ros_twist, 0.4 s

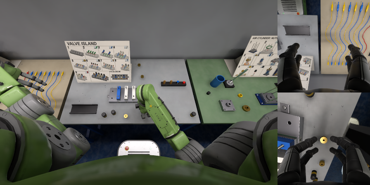R 337 -32 53, 0 -1 -100, -96 -27 0, 34, tips 18 -25 146, 18 25 147, -18 24 147, -18 -24 147. L 402 576 252, 0 0 -100, 0 100 0, 126, tips 18 74 147, 18 -74 147, -18 -74 147, -18 74 147. Base. Head 0 62. Camera 97 2 764, 47 0 -88, 0 -100 0

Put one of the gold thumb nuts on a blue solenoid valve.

right_twist: {linear: {x: 0.000, y: 0.001, z: -0.071}, angular: {x: 0.02, y: 0.00, z: 0.00}}
right_gripper: {position: 0.012}
right_thumb: {thumb_x: 0.000, thumb_y: 0.025, thumb_z: -0.006}
right_index: {index_x: 0.000, index_y: -0.032, index_z: -0.009}
right_middle: {middle_x: 0.000, middle_y: -0.030, middle_z: -0.009}
right_ring: {ring_x: 0.000, ring_y: 0.031, ring_z: -0.009}
left_twist: {linear: {x: 0.000, y: 0.000, z: 0.000}, angular: {x: 0.00, y: 0.00, z: 0.00}}
left_gripper: {position: 0.126}
left_thumb: {thumb_x: 0.000, thumb_y: 0.000, thumb_z: 0.000}
left_index: {index_x: 0.000, index_y: 0.000, index_z: 0.000}
left_middle: {middle_x: 0.000, middle_y: 0.000, middle_z: 0.000}
left_ring: {ring_x: 0.000, ring_y: 0.000, ring_z: 0.000}
cmd_vel: {linear: {x: 0.000, y: 0.000}, angular: {z: 0.000}}
head: {pan: 0.00, tilt: 0.00}
